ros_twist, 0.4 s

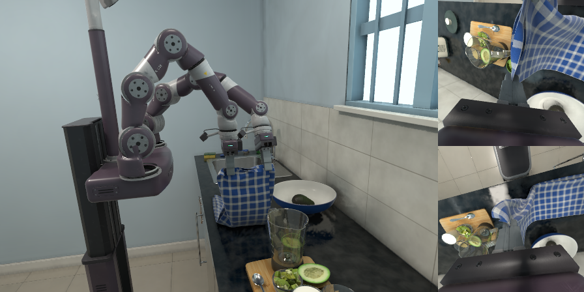R 364 -120 1191, 0 1 -100, 5 100 1, 4. L 504 -118 1190, 0 -43 -90, 0 90 -43, 4. Camera 213 -1038 1513, 12 96 -24, 99 -14 -6

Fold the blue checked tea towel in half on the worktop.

right_twist: {linear: {x: -0.006, y: -0.068, z: -0.108}, angular: {x: 0.00, y: 0.00, z: 0.00}}
right_gripper: {position: 0.000}
left_twist: {linear: {x: -0.006, y: -0.068, z: -0.109}, angular: {x: 0.00, y: 0.00, z: 0.00}}
left_gripper: {position: 0.000}
